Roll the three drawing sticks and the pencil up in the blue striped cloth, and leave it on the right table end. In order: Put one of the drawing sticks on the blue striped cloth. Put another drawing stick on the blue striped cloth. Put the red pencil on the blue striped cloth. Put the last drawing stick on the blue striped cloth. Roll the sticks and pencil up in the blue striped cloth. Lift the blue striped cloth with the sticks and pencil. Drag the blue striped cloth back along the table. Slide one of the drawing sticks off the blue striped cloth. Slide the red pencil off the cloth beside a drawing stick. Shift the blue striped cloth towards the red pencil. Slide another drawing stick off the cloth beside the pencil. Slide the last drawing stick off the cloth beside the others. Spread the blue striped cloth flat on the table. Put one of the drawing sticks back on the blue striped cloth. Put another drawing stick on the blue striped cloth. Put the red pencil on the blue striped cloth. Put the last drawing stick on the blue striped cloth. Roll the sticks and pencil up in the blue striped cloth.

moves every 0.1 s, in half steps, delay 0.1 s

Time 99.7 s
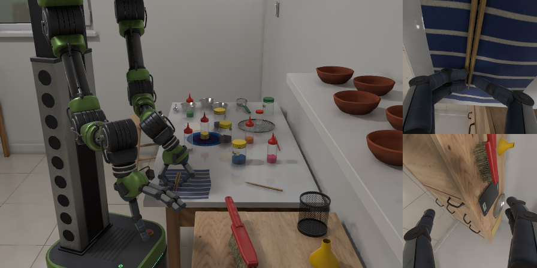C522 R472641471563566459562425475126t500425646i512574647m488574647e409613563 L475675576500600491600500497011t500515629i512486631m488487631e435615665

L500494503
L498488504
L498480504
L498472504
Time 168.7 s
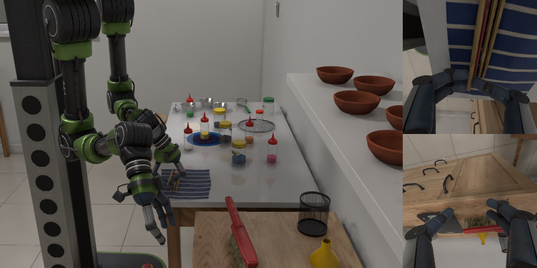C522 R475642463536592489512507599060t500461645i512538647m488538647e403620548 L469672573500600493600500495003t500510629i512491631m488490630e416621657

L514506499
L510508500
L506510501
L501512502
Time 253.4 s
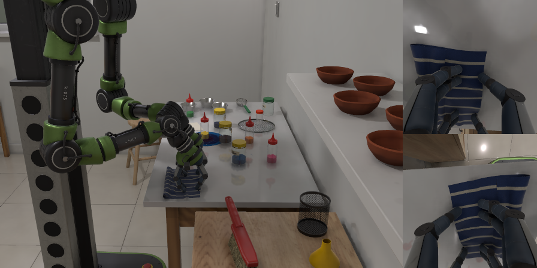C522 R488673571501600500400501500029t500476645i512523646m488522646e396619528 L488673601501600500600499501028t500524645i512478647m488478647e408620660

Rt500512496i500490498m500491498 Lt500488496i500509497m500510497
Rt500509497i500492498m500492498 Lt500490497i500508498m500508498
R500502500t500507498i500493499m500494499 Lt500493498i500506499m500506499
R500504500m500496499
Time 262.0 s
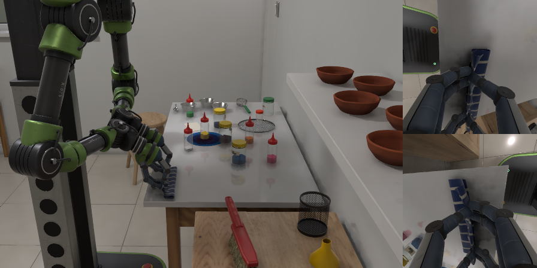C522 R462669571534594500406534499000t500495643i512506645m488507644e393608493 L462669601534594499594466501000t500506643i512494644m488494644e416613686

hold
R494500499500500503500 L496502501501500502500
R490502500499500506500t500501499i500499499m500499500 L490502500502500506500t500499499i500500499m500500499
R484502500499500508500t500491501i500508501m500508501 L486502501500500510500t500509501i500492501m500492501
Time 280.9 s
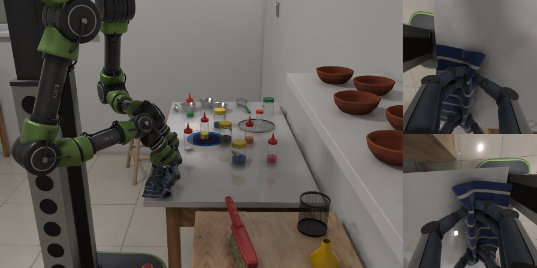C522 R466672571500600500400500499008t500489643i512514645m488513645e385614512 L466672601501600500600499500007t500512643i512487645m488487646e404616675

Rt500503499i500497499m500497499 L498498501
hold
Ri500497499 L498498501i500503499
Lt500497499
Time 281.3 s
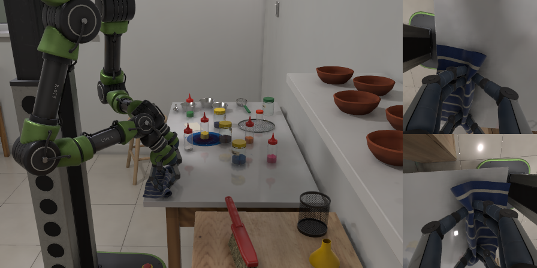C522 R466672571500600500400500499006t500489643i512512645m488512645e385613512 L466672601501600500600499500007t500511643i512487646m488487646e404616675

R500498500t500503500 L500498500
L500498500
hold
Rm500497499
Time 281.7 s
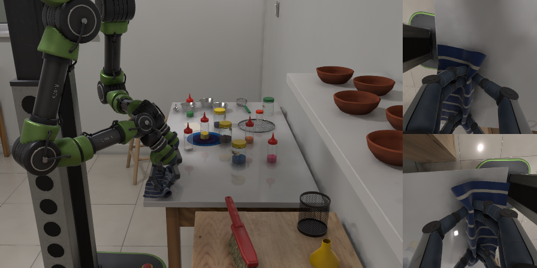C522 R466672571500600500400500499006t500490644i512512645m488512645e385614512 L466671601501600500600499500007t500511643i512488645m488487646e404616675

Rt500503499
Ri500497499
hold
hold
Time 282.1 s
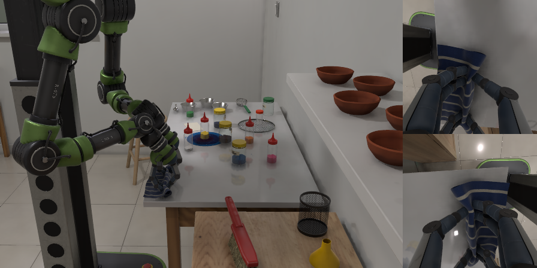C522 R466672571500600500400500499005t500490644i512512645m488512645e385614512 L466671601501600500600499500007t500511643i512488645m488487646e404616675

hold
hold
Rt500503499
hold
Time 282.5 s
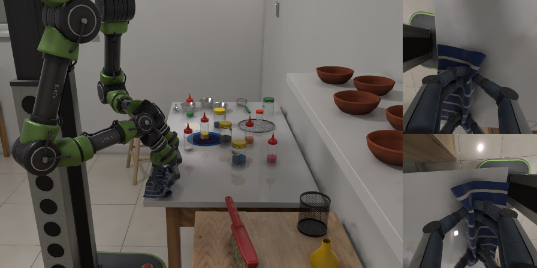C522 R466672571500600500400500499005t500490644i512512645m488512645e385614512 L466671601501600500600499500007t500511643i512488645m488487646e404616675

hold
hold
hold
hold
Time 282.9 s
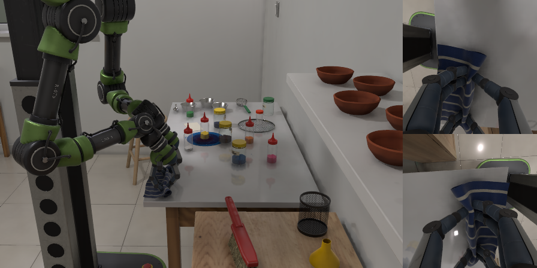C522 R466672571500600500400500499005t500490644i512512645m488512645e385614512 L466671601501600500600499500007t500511643i512488645m488487646e404616675

Rt500503499
Rm500497500
hold
hold
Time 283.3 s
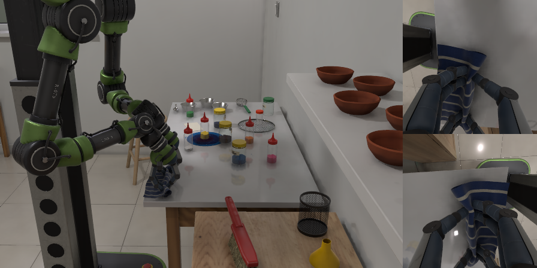C522 R466672571500600500400500499005t500490644i512512645m488512645e385614512 L466671601501600500600499500007t500511643i512488645m488487646e404616675

Rt500504499i500497499
Rm500497499 Lt500496499
Rm500496499
Ri500496499
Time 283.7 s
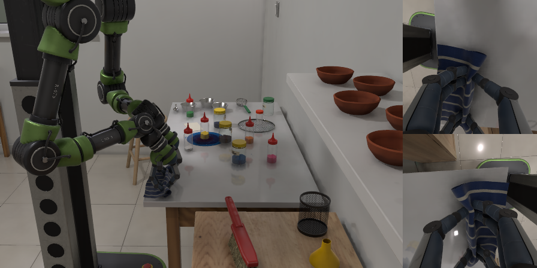C522 R466672571500600500400500499005t500490644i512512645m488512646e385614512 L466671601501600500600499500007t500511644i512488645m488487646e404616675

Lm500504499
hold
hold
Rt500505498 Lm500505498
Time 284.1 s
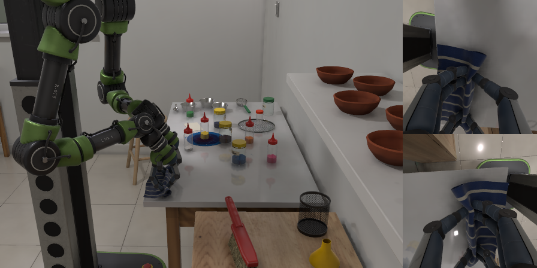C522 R466672571500600500400500499004t500490644i512511645m488511646e385614512 L466671601501600500600499500007t500511644i512488645m488487646e404616675

hold
hold
hold
hold
hold
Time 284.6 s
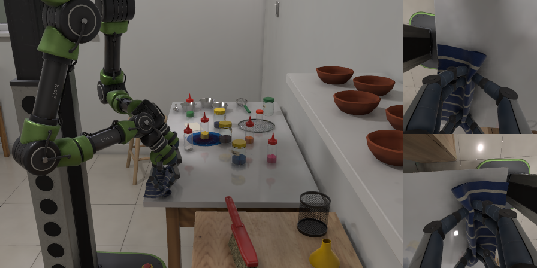C522 R466672571500600500400500499004t500490644i512511645m488511646e385614512 L466671601501600500600499500007t500511644i512488645m488487646e404616675

hold
hold
hold
hold
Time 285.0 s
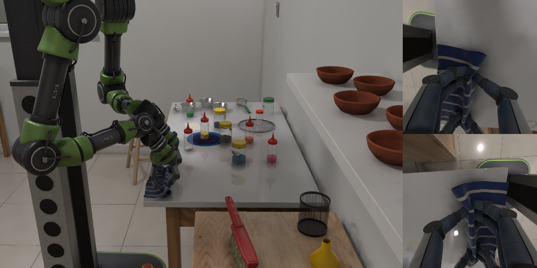C522 R466672571500600500400500499004t500490644i512511645m488511646e385614512 L466671601501600500600499500007t500511644i512488645m488487646e404616675

hold
hold
hold
hold
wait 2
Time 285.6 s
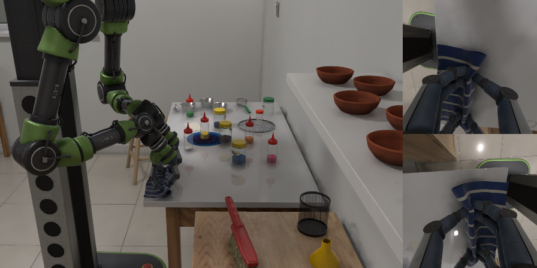C522 R466672571500600500400500499004t500490644i512511645m488511646e385614512 L466671601501600500600499500007t500511644i512488645m488487646e404616675

hold
hold
hold
hold
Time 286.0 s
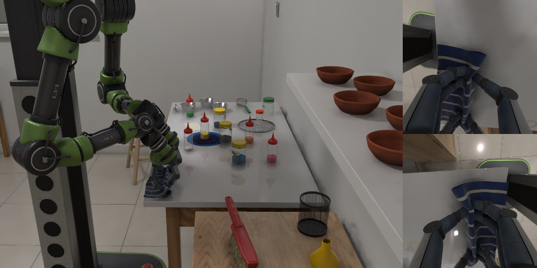C522 R466672571500600500400500499004t500490644i512511645m488511646e385614512 L466671601501600500600499500007t500511644i512488645m488487646e404616675

hold
hold
hold
hold
R498498501 L498498501
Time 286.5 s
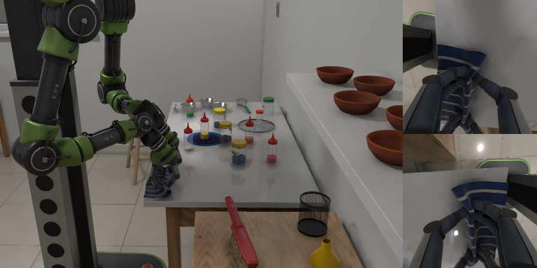C522 R466672571500600500400500499004t500490644i512511645m488511646e385614512 L466671601501600500600499500006t500511644i512488645m488487646e404616675

R498496501 L500494500
R500492503 L500492500
R501488502i500496499 L502488499500498500500
R504486502 L502486499
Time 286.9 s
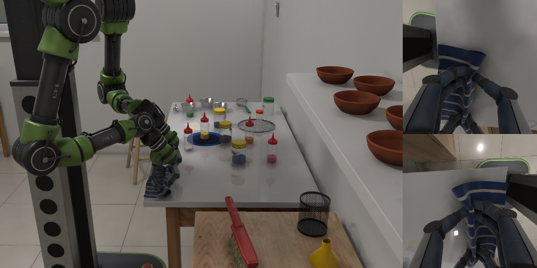C522 R466671571500600500400500499003t500491644i512511645m488510646e385614512 L466671601501600500600499500006t500511644i512488645m488487646e404616675

R506486501 L503482497
R508486501m500496499 L506484498t500497499m500504499
R508486501 L509486498i500501500
R510486500 L510486500t500498500
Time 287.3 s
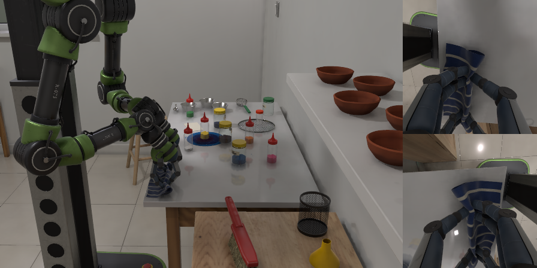C522 R467669571500600500400500499003t500491644i512511646m488510646e385614513 L467668601501600500600499501001t500508643i512490645m488491645e404616674

R510486500 L511486501i500502500m500502500
R510488500 L511488501
R508490501499500498500 L510490500t500498500
R506492501 L507492499i500502500m500503499
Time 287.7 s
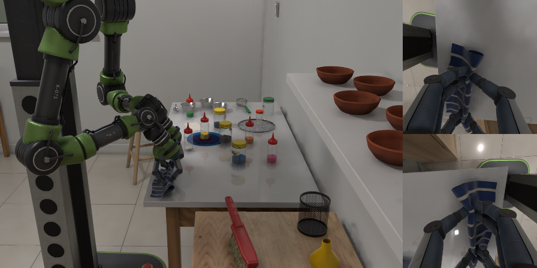C522 R468666571500600500400500499003t500491644i512511646m488510646e385614515 L469666601500600500600500501000t500507643i512491645m488491645e404617673

R504494502 L504492499t500497499
R503496500 Lm500503499
R500498500 Lt500497499i500502500m500503499
hold
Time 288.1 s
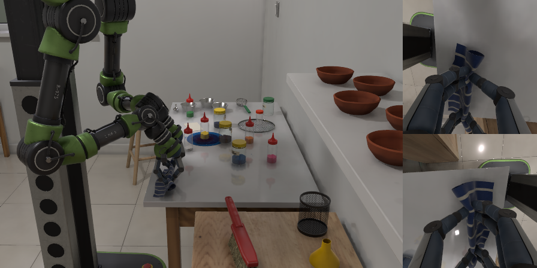C522 R469665571501600500400501499003t500491644i512511646m488510646e386615515 L470665601500600500600500501000t500507643i512492645m488492645e404617672

Lm500503499
Lt500497499i500502499m500504499
hold
hold
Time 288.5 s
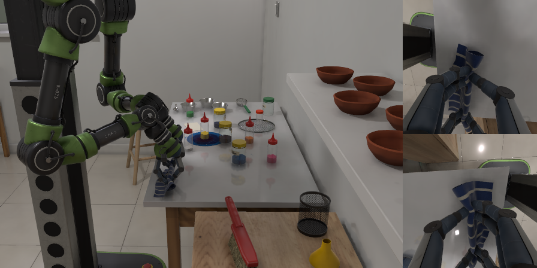C522 R469665571501600500400501499003t500491644i512511646m488510646e386615515 L470664601501600500600499501000t500507643i512493645m488492645e404617672

hold
Lt500496499
hold
hold
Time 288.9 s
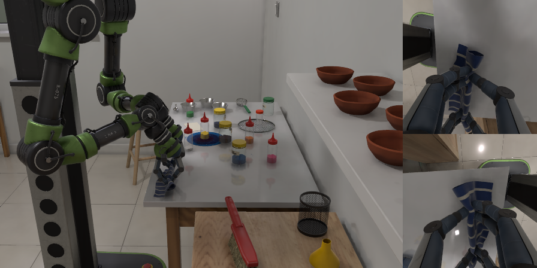C522 R469665571501600500400501499003t500491644i512511646m488510646e386615515 L470665601501600500600499501000t500507644i512493645m488492645e404617672

Li500503499m500504499
hold
hold
Lt500496498
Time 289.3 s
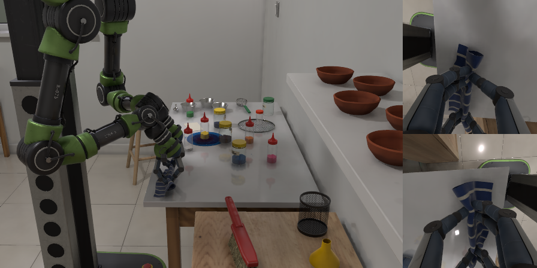C522 R469665571501600500400501499003t500491644i512511646m488510646e386615515 L470665601501600500600500501000t500506644i512493645m488492646e404617672

hold
hold
hold
hold
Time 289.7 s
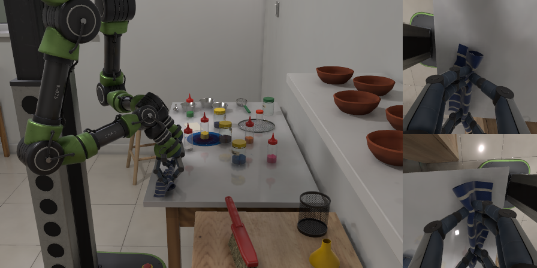C522 R469665571501600500400501499003t500491644i512511646m488510646e386615515 L470665601501600500600500501000t500506644i512493645m488492646e404617672

hold
hold
hold
hold
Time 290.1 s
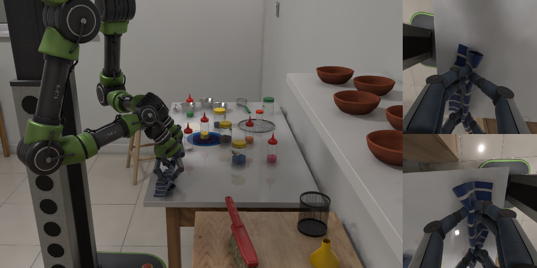C522 R469665571501600500400501499003t500491644i512511646m488510646e386615515 L470665601501600500600500501000t500506644i512493645m488492646e404617672

hold
hold
hold
hold
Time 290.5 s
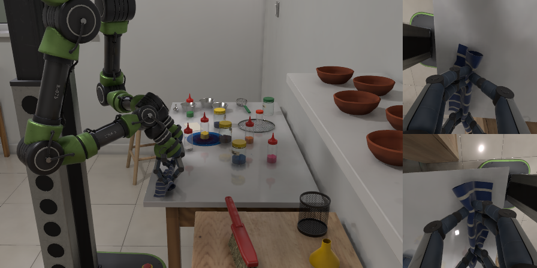C522 R469665571501600500400501499003t500491644i512511646m488510646e386615515 L470665601501600500600500501000t500506644i512493645m488492646e404617672

hold
hold
hold
hold
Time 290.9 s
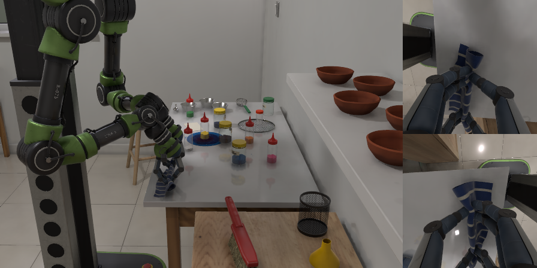C522 R469665571501600500400501499003t500491644i512511646m488510646e386615515 L470665601501600500600499501000t500506644i512493645m488492646e404617672

hold
hold
hold
hold
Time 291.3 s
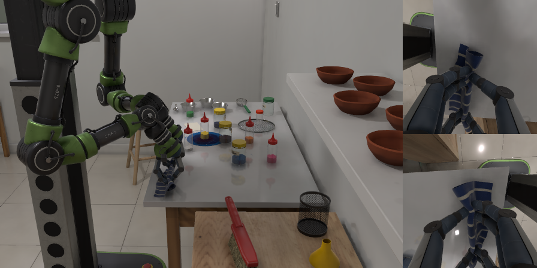C522 R469665571501600500400501499003t500491644i512511646m488510646e386615515 L470665601501600500600499501000t500506644i512493645m488493646e404617672

hold
hold
hold
hold
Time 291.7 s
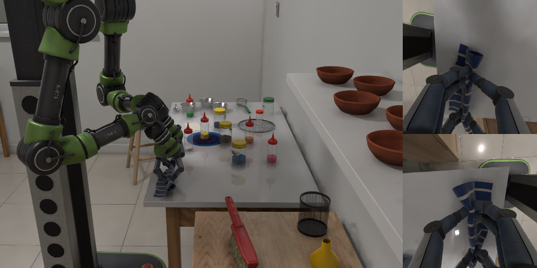C522 R469665571501600500400501499003t500491644i512511646m488510646e386615515 L470665601501600500600500501000t500506644i512493645m488493646e404617672

hold
hold
hold
R500496500 L501498502
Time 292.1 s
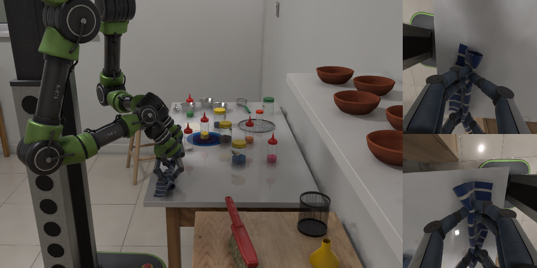C522 R469665571501600500400501499003t500491644i512511646m488510646e386615515 L470665601501600500600500501000t500506644i512493645m488493646e404617672

R503494500 L504494502
R506490501 L507490502502500499500
R508488501500500497500 L508488501500500497500
R513484500 L513484503501500494500
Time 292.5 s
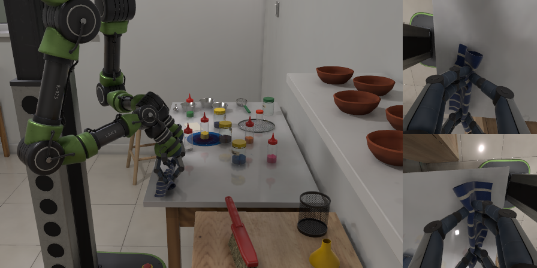C522 R470664571501600500400501499003t500491644i512511646m488510646e386615516 L471664601501600500600499501000t500506644i512493645m488493646e404617671

R516480500501500494500 L514480504501500494500
R518476500501500494500 L517478505501500494500
R518476500499500493500 L517476505499500493500
R521476501499500493500 L520478502501500492500
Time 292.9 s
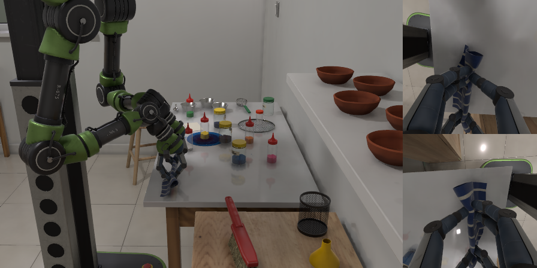C522 R473661571503600500400503499003t500491644i512511646m488510646e387615517 L473661601504600500600496501000t500506644i512493645m488492646e404617671

R521478501499500493500 L523480502501500492500
R524482501499500493500 L524484501501500492500
R526484500499500493500 L527486501501500492500
R528486500501500492500 L527488501501500492500
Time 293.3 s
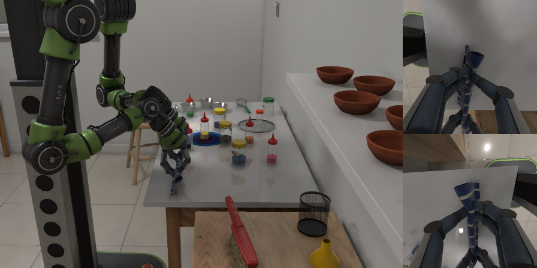C522 R477658571508600500400508499003t500491644i512511646m488510646e388616519 L477657602508600500600492501000t500506644i512493645m488492646e404617670

R530488502501500492500 L527490501501500492500
R528488503501500492500 L527490501499500493500
R525488503501500492500 L526490500499500493500
R523490502499500493500 L523490502499500493500
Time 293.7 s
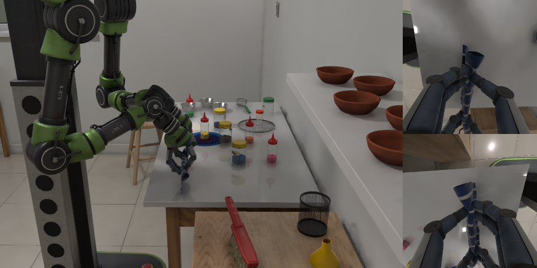C522 R482655572512599500401512499003t500491644i512511646m488510646e390617521 L482655602513599500599487501000t500506644i512493645m488493646e405618668

R518494500499500493500 L517492502499500493500
R516496500i500495499 L511494501501500494500
R511496501 L508496501
R506498501500500497500
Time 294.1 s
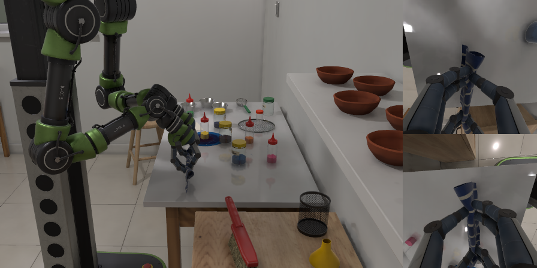C522 R486654572516599500401516499003t500491644i512511646m488510646e391618522 L486654602517599500599483501000t500506644i512493645m488493646e405618667

hold
R497500500t500505498
hold
hold
